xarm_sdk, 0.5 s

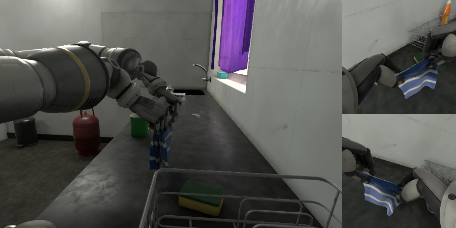R 739 143 966, 13 41 -90, 98 -20 5, 0, tips 14 33 103, 14 46 104, 5 38 52, -9 36 47, -18 35 43. L 755 225 965, -4 -42 -91, -98 20 -5, 0, tips 14 -32 103, 14 -46 104, 6 -38 52, -8 -36 47, -18 -35 42. Camera 799 -380 1141, -6 97 -24, 100 7 2
right.set_servo_cartesian([738.9, 143.2, 966.0, 176.8, -25.0, 79.9])
right.set_gripper_position(0)
right.move_thumb(13.7, 33.3, 102.6)
right.move_index(13.8, 46.4, 103.7)
right.move_middle(5.5, 37.7, 52.2)
right.move_ring(-8.6, 36.0, 46.7)
right.move_little(-18.3, 35.0, 43.1)
left.set_servo_cartesian([754.7, 224.5, 964.5, -177.1, -25.0, -102.9])
left.set_gripper_position(0)
left.move_thumb(13.7, -32.4, 103.2)
left.move_index(14.1, -45.6, 103.8)
left.move_middle(5.5, -37.5, 52.5)
left.move_ring(-8.2, -36.0, 46.9)
left.move_little(-18.5, -35.3, 42.4)

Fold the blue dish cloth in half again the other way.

right.set_servo_cartesian([742.4, 141.3, 966.8, 176.8, -25.0, 81.4])
right.set_gripper_position(5)
right.move_thumb(14.7, 43.3, 99.6)
right.move_index(15.8, 36.4, 99.7)
right.move_middle(5.4, 37.8, 52.3)
right.move_ring(-9.0, 35.4, 46.9)
right.move_little(-17.7, 34.2, 42.9)
left.set_servo_cartesian([756.8, 223.9, 965.6, -176.7, -25.0, -101.8])
left.move_thumb(14.6, -43.1, 99.2)
left.move_index(15.7, -35.8, 99.8)
left.move_middle(5.5, -37.4, 52.7)
left.move_ring(-8.3, -35.5, 47.2)
left.move_little(-18.2, -35.3, 42.3)
